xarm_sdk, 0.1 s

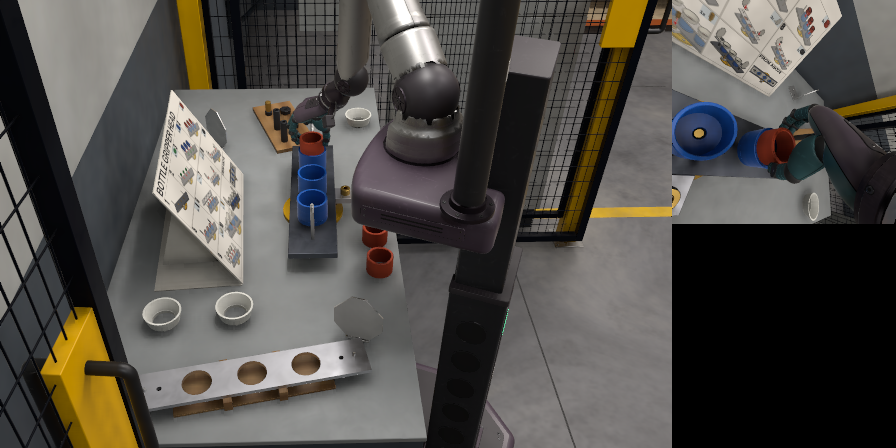R 398 -267 146, 1 -28 -96, 100 8 -1, 53, tips 16 12 124, 24 81 125, 6 80 125, -10 43 56, -22 41 51. Base. Camera -166 1029 1033, 28 -72 -63, -93 -36 0
arm.set_servo_cartesian([397.7, -266.6, 146.2, -179.3, 16.3, 94.9])
arm.set_gripper_position(468)
arm.move_thumb(15.5, 12.4, 124.4)
arm.move_index(23.8, 80.6, 125.4)
arm.move_middle(6.2, 79.8, 125.2)
arm.move_ring(-10.3, 43.0, 55.9)
arm.move_little(-21.6, 41.5, 51.2)
base.move(0.0, 0.0, 0.0)

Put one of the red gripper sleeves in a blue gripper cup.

arm.set_servo_cartesian([397.5, -266.5, 142.5, -179.4, 16.3, 94.9])
arm.set_gripper_position(340)
arm.move_thumb(16.6, 27.3, 122.5)
arm.move_index(22.9, 72.4, 124.6)
arm.move_middle(6.2, 72.8, 123.6)
arm.move_ring(-10.4, 43.3, 55.4)
arm.move_little(-20.9, 40.5, 52.1)
base.move(0.0, -0.1, 0.0)
